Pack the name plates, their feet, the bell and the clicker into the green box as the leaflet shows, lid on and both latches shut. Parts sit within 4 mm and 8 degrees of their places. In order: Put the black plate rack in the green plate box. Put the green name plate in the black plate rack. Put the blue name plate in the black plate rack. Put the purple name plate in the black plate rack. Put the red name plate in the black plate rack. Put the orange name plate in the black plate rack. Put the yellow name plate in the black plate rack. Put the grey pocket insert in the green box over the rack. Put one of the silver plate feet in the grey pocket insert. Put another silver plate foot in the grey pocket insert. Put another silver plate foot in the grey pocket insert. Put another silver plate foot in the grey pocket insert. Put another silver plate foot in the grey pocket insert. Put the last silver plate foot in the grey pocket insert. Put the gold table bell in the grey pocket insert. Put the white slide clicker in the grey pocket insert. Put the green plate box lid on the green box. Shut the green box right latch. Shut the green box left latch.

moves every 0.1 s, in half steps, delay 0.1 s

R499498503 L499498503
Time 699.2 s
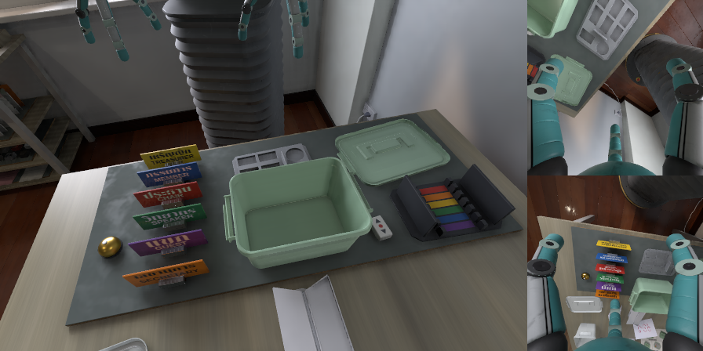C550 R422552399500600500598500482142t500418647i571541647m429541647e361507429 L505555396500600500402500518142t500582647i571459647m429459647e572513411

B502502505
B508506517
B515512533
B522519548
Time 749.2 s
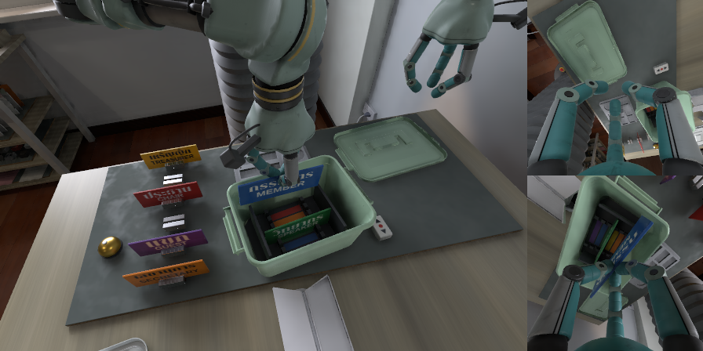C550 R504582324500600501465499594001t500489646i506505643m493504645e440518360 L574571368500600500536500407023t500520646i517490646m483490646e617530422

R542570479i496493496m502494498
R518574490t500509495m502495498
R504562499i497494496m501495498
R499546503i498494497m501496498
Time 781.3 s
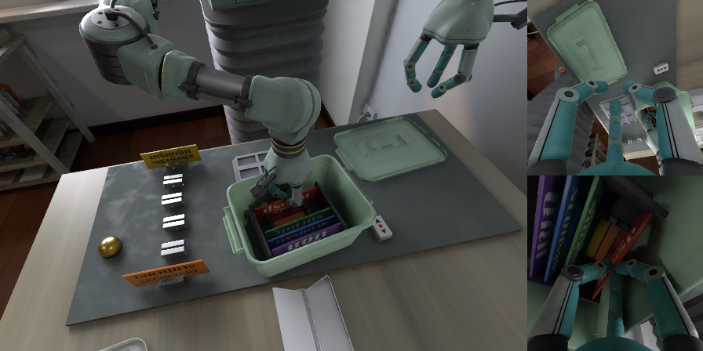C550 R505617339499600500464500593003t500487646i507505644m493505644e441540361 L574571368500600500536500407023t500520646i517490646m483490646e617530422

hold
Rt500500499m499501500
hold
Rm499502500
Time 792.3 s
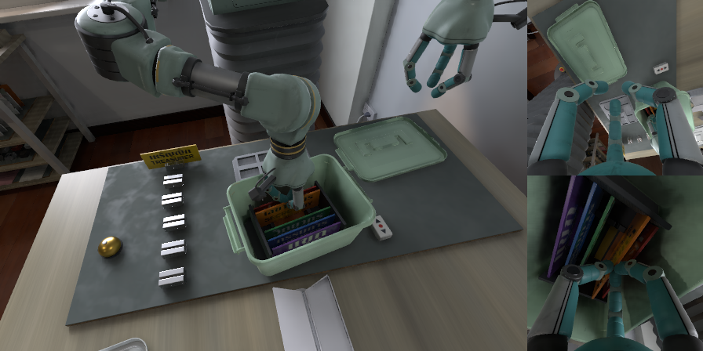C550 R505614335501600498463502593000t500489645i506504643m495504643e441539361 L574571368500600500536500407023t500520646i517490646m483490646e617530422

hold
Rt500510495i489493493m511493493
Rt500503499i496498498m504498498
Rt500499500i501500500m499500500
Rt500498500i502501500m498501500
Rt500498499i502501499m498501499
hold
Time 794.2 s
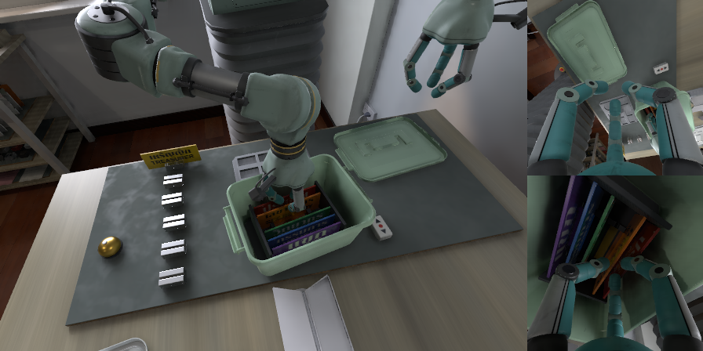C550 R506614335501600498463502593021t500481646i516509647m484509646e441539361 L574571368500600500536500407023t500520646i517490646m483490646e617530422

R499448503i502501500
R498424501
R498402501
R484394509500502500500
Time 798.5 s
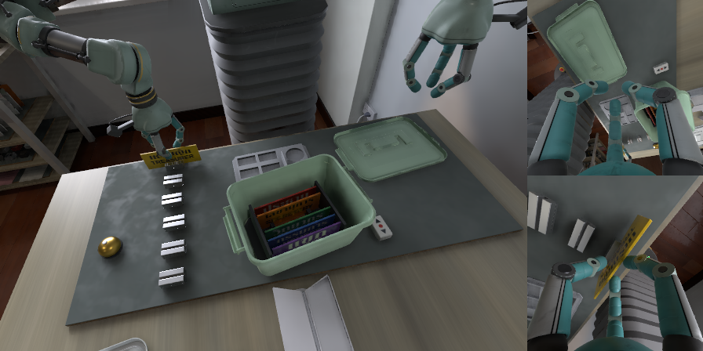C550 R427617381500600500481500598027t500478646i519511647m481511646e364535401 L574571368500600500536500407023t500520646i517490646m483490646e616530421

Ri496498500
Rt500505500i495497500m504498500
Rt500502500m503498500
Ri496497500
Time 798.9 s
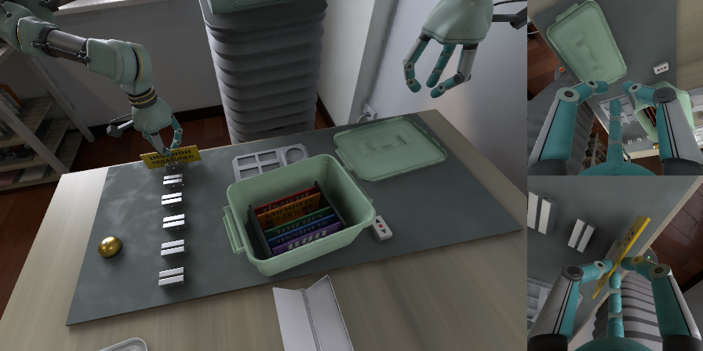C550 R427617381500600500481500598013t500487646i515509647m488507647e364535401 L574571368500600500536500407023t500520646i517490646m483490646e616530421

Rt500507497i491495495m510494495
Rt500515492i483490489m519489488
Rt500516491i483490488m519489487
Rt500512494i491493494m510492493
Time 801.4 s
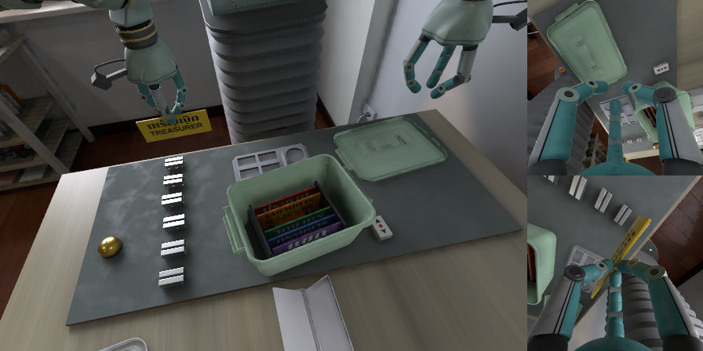C550 R447580369499600500477500597006t500488647i509506645m491506646e376520386 L574572368500600500536500407023t500520646i517490646m483490646e616531421

R610496430499492498500m499499500
R611498432499492498500t500503499i500499499m500499500
R612498434t500504498i497497498m502497499
R612498434498492501500t500505497i495496497m503496498
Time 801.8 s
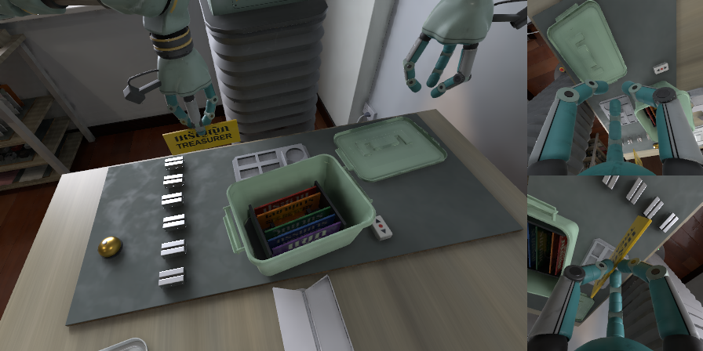C550 R464580357500600500472499596006t500489647i510507645m491506646e394518373 L574571368500600500536500407023t500520646i517490646m483490646e616530421

R610498435498492501500
R608498431498492501500i497497498
R608498429499492498500t500506497i497496498m503496498
R610498428499492498500t500507497i496495497m505495497
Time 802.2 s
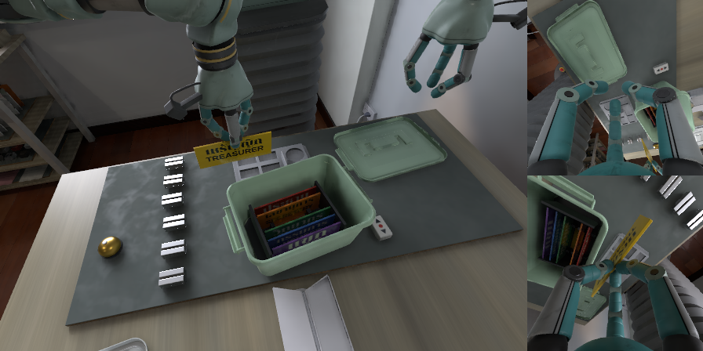C550 R482580347499600500468499595004t500489646i508506644m492505646e412518365 L574571368500600500536500407023t500520646i517490646m483490646e616530422

R610504428499492498500t500508497i495495497m506495497
R608512429497492499500m505495497
R591530436t500507497m504496498
R569554452497496499500t500505497i498496498m501496498
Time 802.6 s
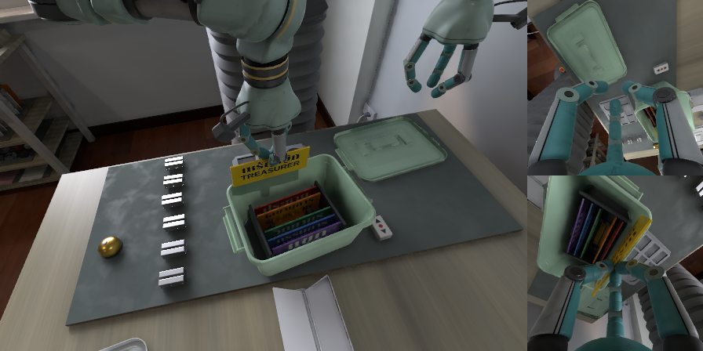C550 R500582335500600501464499593002t500489646i507505644m493505646e432518361 L574571368500600500536500407023t500520646i517490646m483490646e616530422

R541570471t500504498i500497500m500497500
R519574486t500503499i501498501m499498500
R505564496i502499501m499499500
R498550501t500503499i502500501
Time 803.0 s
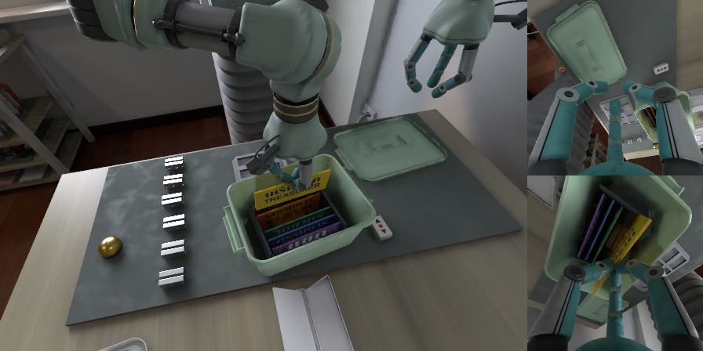C550 R507592330500600501463499593004t500489647i507505645m492505646e444524360 L574571368500600500536500407023t500520646i517490646m483490646e617530422

R499532503t500502499i503500501m499499500
Rm499499500
Rm499500500
R497500503i502500500
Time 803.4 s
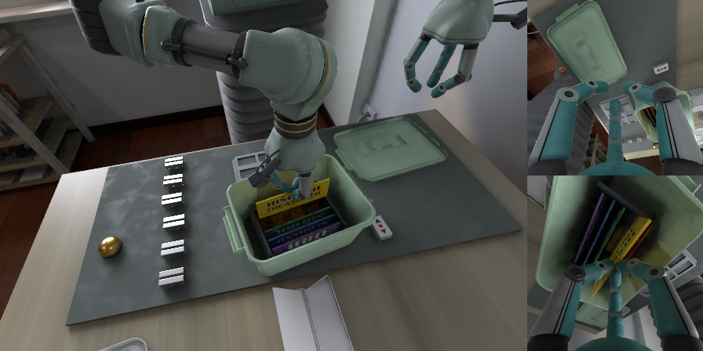C550 R507598330500600500463500593006t500488647i509506645m491505646e444528360 L574571368500600500536500407023t500520646i517490646m483490646e617530422

hold
R497498503t500501499
hold
Rt500502499i499499499m500499500
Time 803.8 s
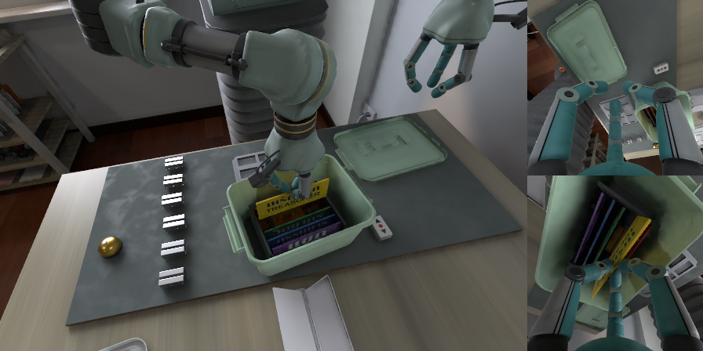C550 R507598330500600500463500593007t500488647i510507645m491506646e444529360 L574571368500600500536500407023t500520646i517490646m483490646e617530422

Rt500505498i496497498m502497499
R497498503t500506497i493496496m505496497
Rt500506497i494496497
Ri496496498m503496498
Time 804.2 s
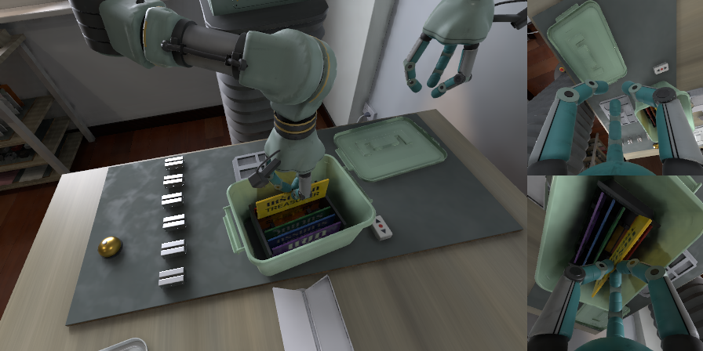C550 R507598330500600500463500593003t500489646i507506644m492505646e444529360 L574571368500600500536500407023t500520646i517490646m483490646e617530422

Rt500504498i499497499m502497499
Rm501497499
Ri500497499
Rt500503499i500498500m500497500
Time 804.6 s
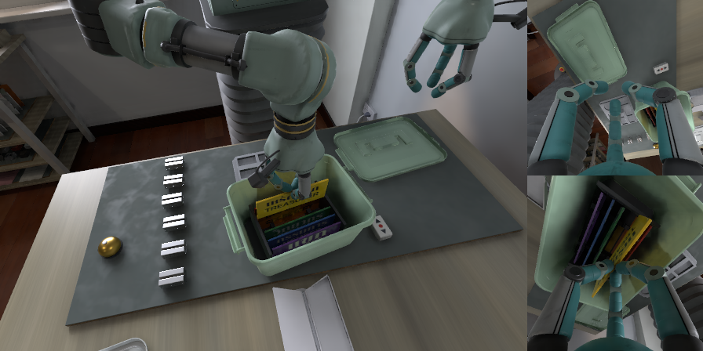C550 R507598330500600500463500593003t500489646i507506644m492505646e444529360 L574571368500600500536500407023t500520646i517490646m483490646e616530422

R497498503497498499500m500498500
R499500503i500498500
R499502503495496497500i501499500
R501502502495496497500t500503499i502499501m499499500
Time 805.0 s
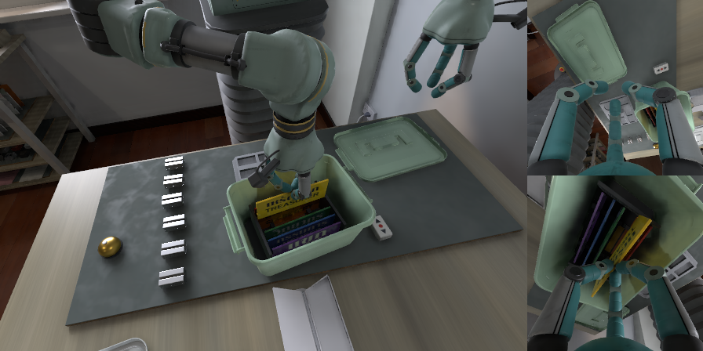C550 R507598330500600499462501593004t500489647i507506645m492505646e443529360 L574571368500600500536500407023t500520646i517490646m483490646e616530422

R499504503494496495500t500502499i503500501
R501508502496496495500
R498520501m499499500
R500532500m499500500
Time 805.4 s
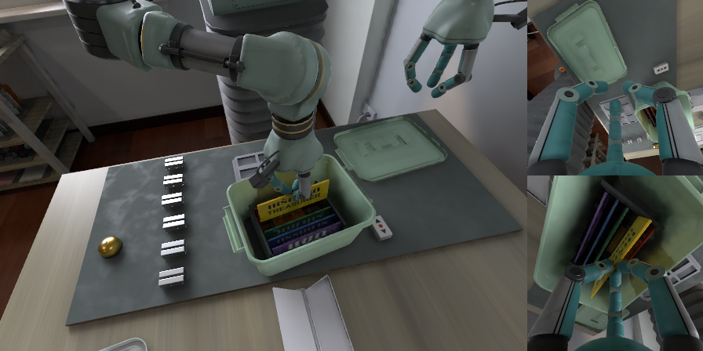C550 R508600330503600497460504592006t500488647i509507645m491505646e442530360 L574571368500600500536500407023t500520646i517490646m483490646e616530422

R498542501t500501499
R498546501i501500500
R498542501
R498534501498500501500t500503499i499499500m502497499
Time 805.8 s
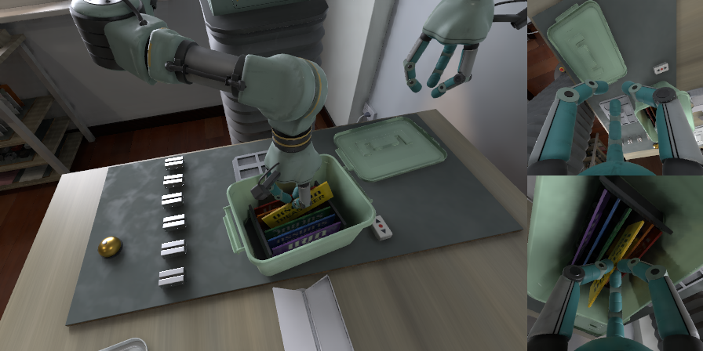C550 R508606330503600497460504592007t500489646i510507646m491506646e442534360 L574571368500600500536500407023t500520646i517490646m483490646e616530422

R499528503t500505498i496497498m506496497
R497524503t500506498i495496497m507496496
R497522503t500505498i496496498m505497498
R497522503t500504498i500496499m501498499
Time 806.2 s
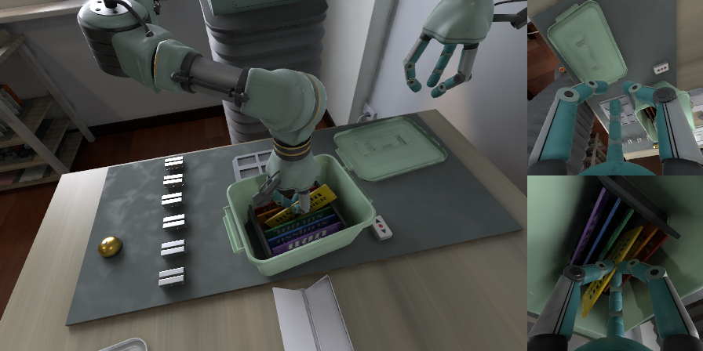C550 R508611330503600496460505591003t500489646i508507645m494505645e443537360 L574571369500600500536500407023t500520646i517490646m483490646e617530422

Rt500503498i502497500m499499500
R497512503t500503499i503497501m498499501
Rt500502499m497500501
Rt500505498i501496499m500498499
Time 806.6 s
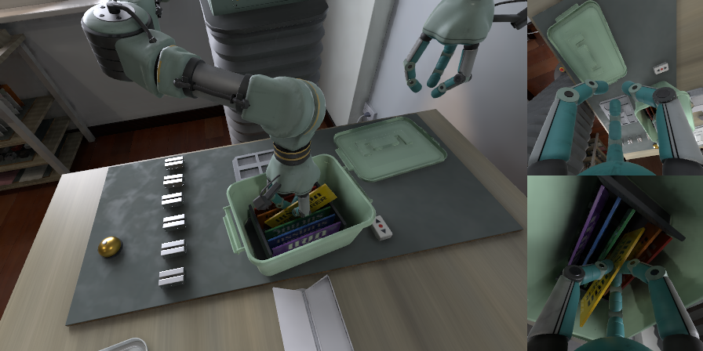C550 R508613330503600496460505591004t500489646i509507645m493505646e443539361 L574571368500600500536500407023t500520646i517490646m483490646e616530422

Rt500504498i500496499m501498499
Ri501496500m500499500
Rt500502499i501498500
Rt500499500i500500501m499500500
Rt500498500i501501500m499501500
Rt500497500i503502500m497502500
R499498503t500496500i504502500m496502500
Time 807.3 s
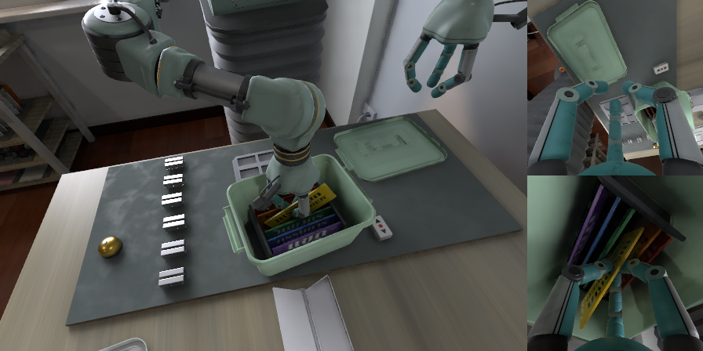C550 R508614330503600496460505591006t500488646i509507646m492505646e443539361 L574571368500600500536500407023t500520646i517490646m483490646e616530422

Ri505502500m496502500
Rt500497500m496502500
Rt500498500i502500501m496502501
Ri502500501
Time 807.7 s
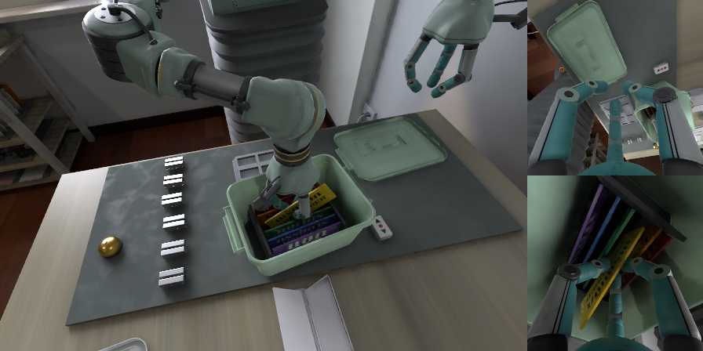C550 R508614330503600496460505592015t500484646i513509645m488508646e443539361 L574571368500600500536500407023t500520646i517490646m483490646e617530422

hold
hold
R499496503501500497500m499500500
R497494503503502495500
R497494503503504491500
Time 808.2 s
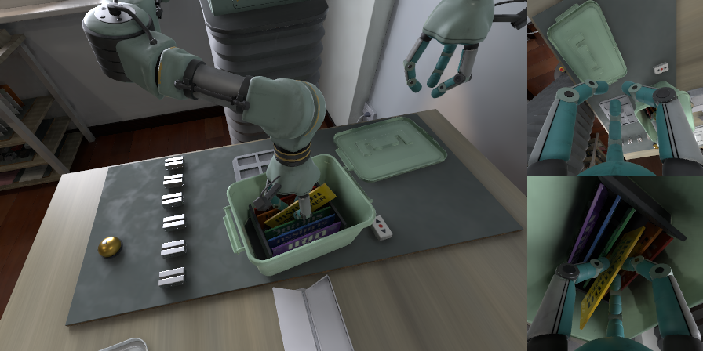C550 R508614330503600496460505591019t500482646i515509646m485509646e443539361 L574571368500600500536500407023t500520646i517490646m483490646e616530422

R497494503504506486500
R497494503505506484500
R497492503505506482500
R497492503505506482500
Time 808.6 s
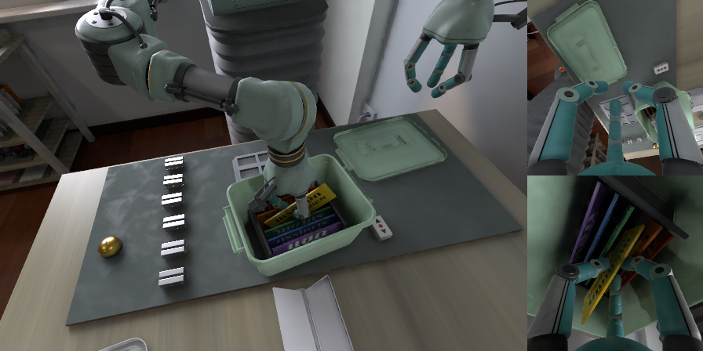C550 R508613330510599499463505593019t500482646i515509646m485509646e440540361 L574571368500600500536500407023t500520646i517490646m483490646e616530422

R496490501505506482500
R497492503505506482500
R494492502505506482500
R497492503505506482500
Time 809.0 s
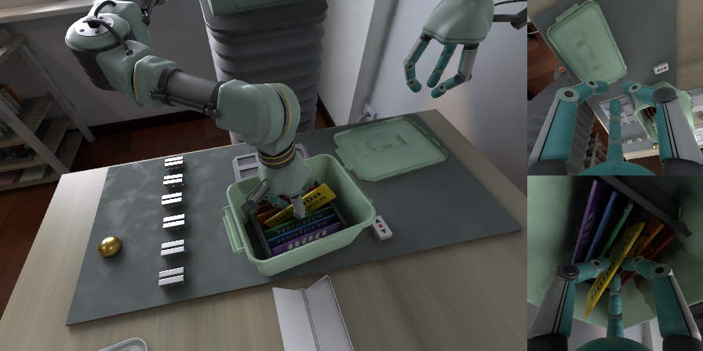C550 R508612330520598501466506594019t500482646i515509646m485509646e435543361 L574571368500600500536500407023t500520646i517490646m483490646e616530422

R496492501505506482500
R497492503505506482500
R495492504505506484500
R497492503504506486500
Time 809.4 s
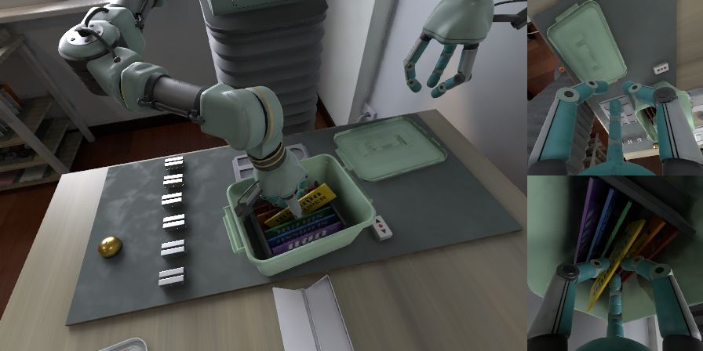C550 R508611330529596503470506595019t500482646i515509646m485509646e430545362 L574571368500600500536500407023t500520646i517490646m483490646e616530422

R497494503503504489500
R499496503
hold
hold
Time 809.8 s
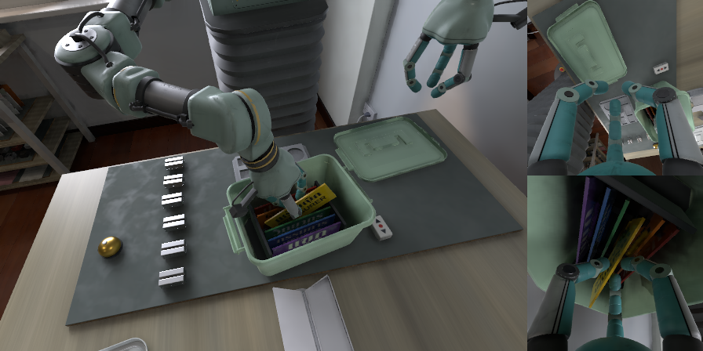C550 R508611330535594504473506596019t500482646i515509646m485509646e426547363 L574571368500600500536500407023t500520646i517490646m483490646e616530422

R499496503
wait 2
Rt500505500i497498500m504498500
hold
Ri497498500m504498500
Rt500501500i500499500m501500500
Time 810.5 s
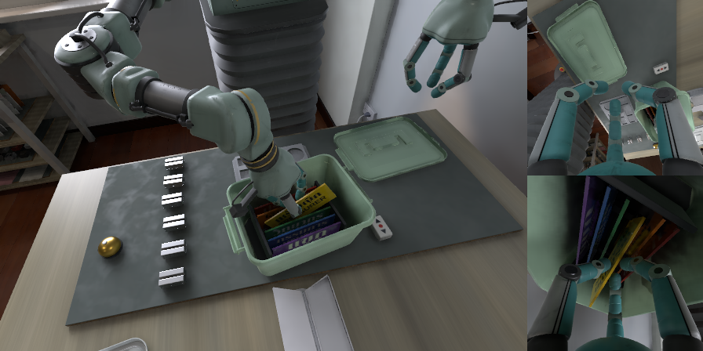C550 R508610330535594504473506596014t500486647i513508646m487508647e426547363 L574571368500600500536500407023t500520646i517490646m483490646e617530422

Rt500506497i492495496m508495496
Rt500501500i498499500m502499500
Rt500505498i493496497m507496497
Rt500511494i489493493m512492492
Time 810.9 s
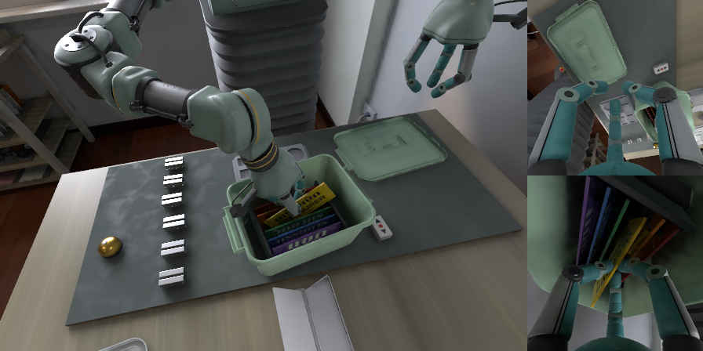C550 R508610330535594504473506596006t500488646i509506645m491506645e426547363 L574571368500600500536500407023t500520646i517490646m483490646e617530422

Rt500516491i484490489m517489488
Rt500513493i489492493m511491492
Ri491493494m509492493
Rt500511495i492493495m508492494
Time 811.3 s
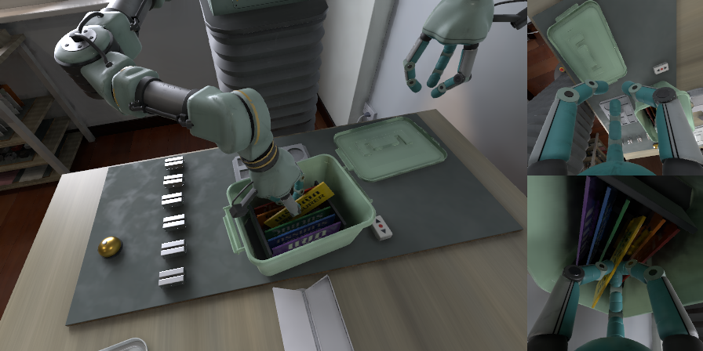C550 R508610330535594504473506596001t500490645i506504644m494505644e426547363 L574571368500600500536500407023t500520646i517490646m483490646e617530422

Ri493493495
Rt500510495m507492495
Ri494494496m505492496
Rt500508496i496495497m504493497
R499496503t500507496i498496498m502493497
R499490503499500503500t500507497i499496499m501494498
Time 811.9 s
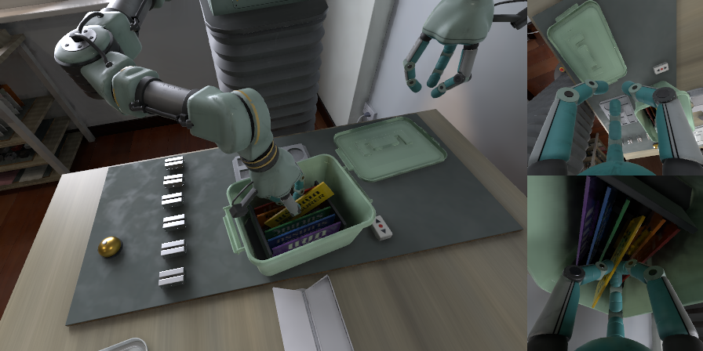C550 R508610330535594504473506596001t500490646i507504644m494505644e426547363 L574571368500600500536500407023t500520646i517490646m483490646e617530422

R499482503498500507500t500506497i500496499
R497468503498500513500m500495499
R497458505495502518500
R497458505494500523500i501497500m499495499
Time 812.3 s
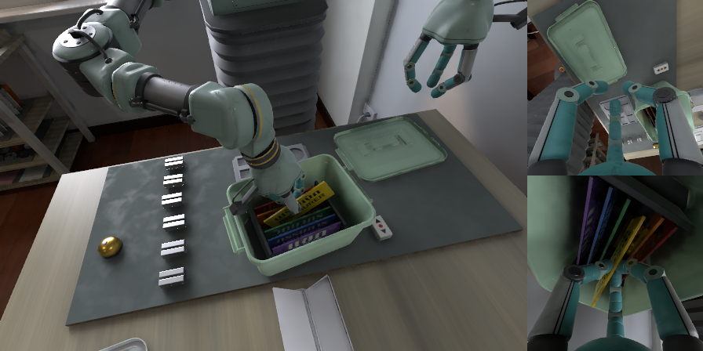C550 R508609330532595503472506596002t500489646i507504644m494505645e427545362 L574571368500600500536500407023t500520646i517490646m483490646e616530422

R499464503494498527500
R501472502494496529500t500506497i502497500m499496499
R501476502495494531500
R501480502495494531500m499496500
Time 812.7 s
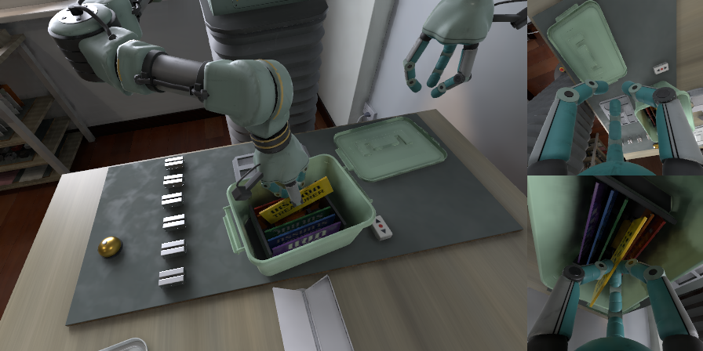C550 R507603331519598500471505596003t500489646i508504645m493505645e432538361 L574571368500600500536500407023t500520646i517490646m483490646e616530422

R499482503495492531500
R501484502495492531500t500507496i501496499m500496499
R501484502495494531500
R501484502494494529500
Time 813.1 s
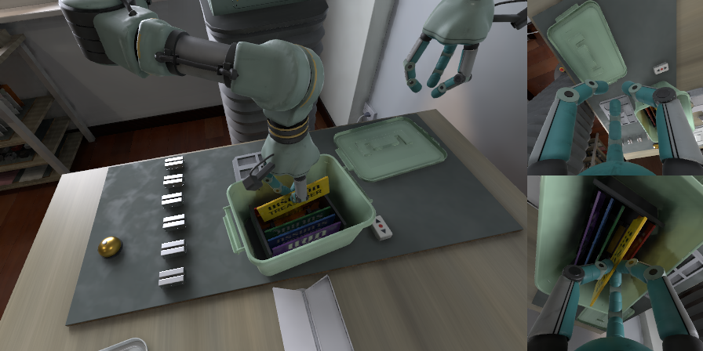C550 R507601330503600498467503594003t500489646i508505645m493505645e441531360 L574571368500600500536500407023t500520646i517490646m483490646e616530422

R501484502494494527500t500508496i500496499m500495499
R499488503496496520500t500511495i497495498m502493498
R499490503496496516500t500512494i496494497m503493497
Rt500511494
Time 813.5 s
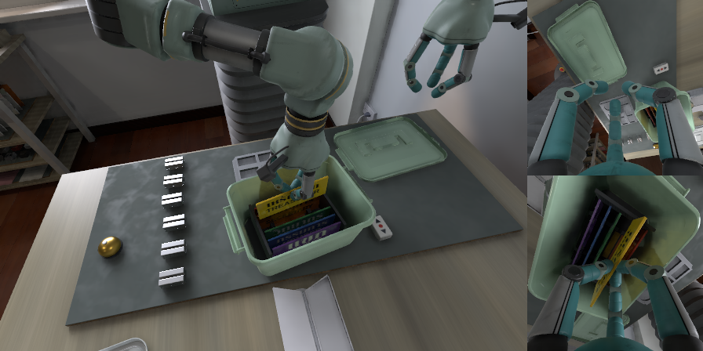C550 R507599330488599494463501593003t500489646i508504644m493504645e450526361 L574571368500600500536500407023t500520646i517490646m483490646e617530422

Rt500509495i498495498m502493497
Rt500508496i500495499m500494498
Ri501496500m499495499
Rt500508496
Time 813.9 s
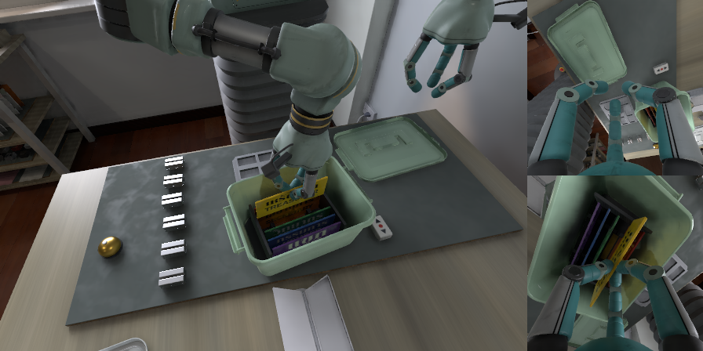C550 R507598330484599494463500593002t500489646i508504644m493504645e452525361 L574571368500600500536500407023t500520646i517490646m483490646e617530422

hold
R499498503t500507496m499496499
R499500504497500499500i501497499
R499502504496500499500t500507497
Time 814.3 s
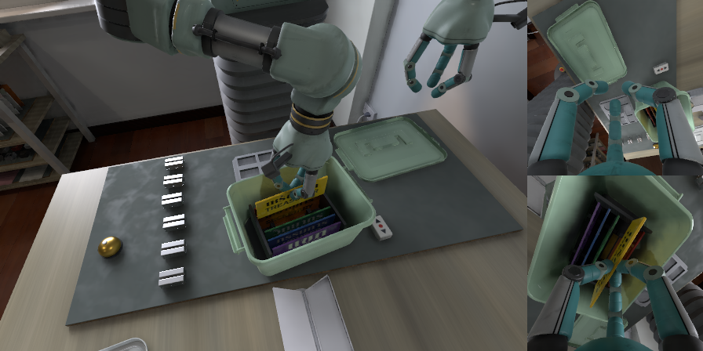C550 R507598330484599494462500593003t500489646i508504645m493505645e452525361 L574571368500600500536500407023t500520646i517490646m483490646e616530422

R499504503495500497500t500508496i500496499
R499504503493500498500t500511495i498494498m502494498
R499504503493500498500t500511494i497494498
R499504503493500498500m502493498
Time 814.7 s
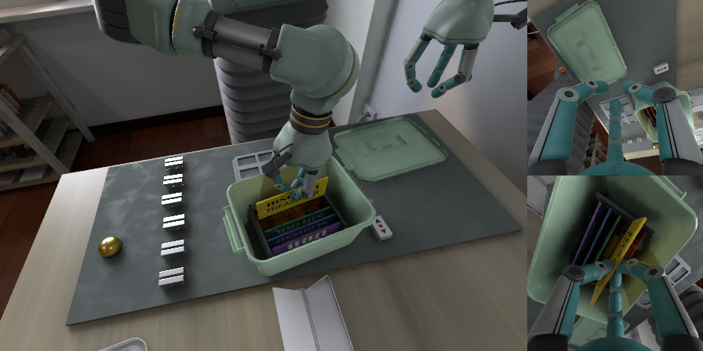C550 R507599330485598491462503593002t500489646i508504644m493505645e452526361 L574571368500600500536500407023t500520646i517490646m483490646e616530422

R499504503t500509495i499495498m501494498
R498504501495502497500t500508496i500495499m500495499
Rt500507496i501496499m499495499
R497500503497500499500m499496499
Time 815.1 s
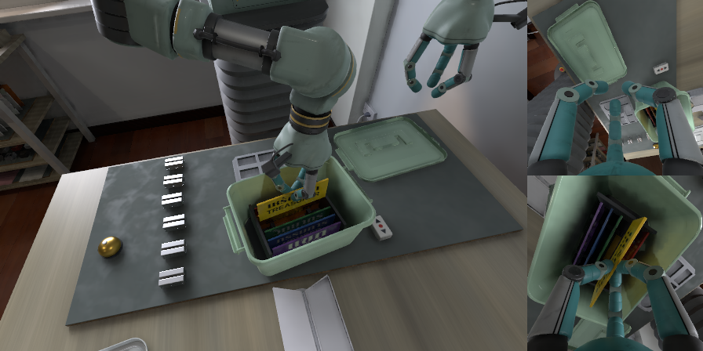C550 R507600330486598488463506593002t500489646i508504645m493504645e451526361 L574571368500600500536500407023t500520646i517490646m483490646e617530422

R497498503i501497499
Ri500496499
Rt500511494i498495498m502494498
Rt500513493i496493496m504492496
R498502501
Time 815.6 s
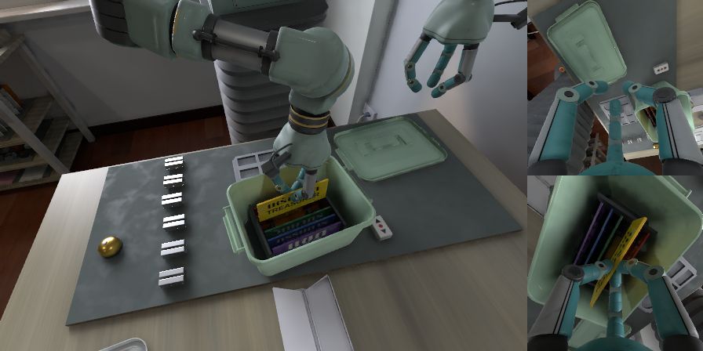C550 R507601330486598487463507593003t500489646i508504644m493504645e450526361 L574571368500600500536500407023t500520646i517490646m483490646e616530422

R496506501t500512494
R496512501t500511494i496493497
R496512501
R497514503
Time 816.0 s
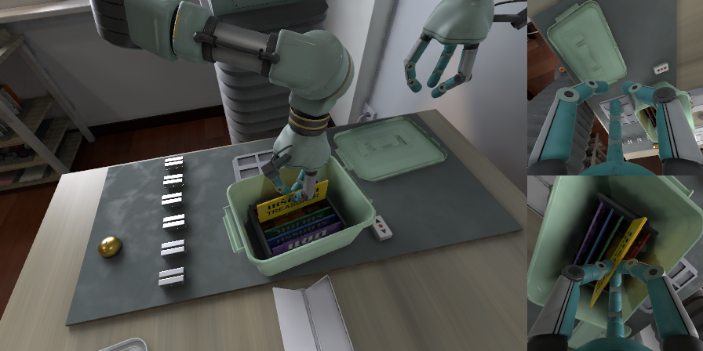C550 R507602330486598487463507593002t500489646i507504644m493504644e450527361 L574571368500600500536500407023t500520646i517490646m483490646e616530422

R497514503
R499516503i497493497m503492497
R499520503
R498524501i498494498m502493498
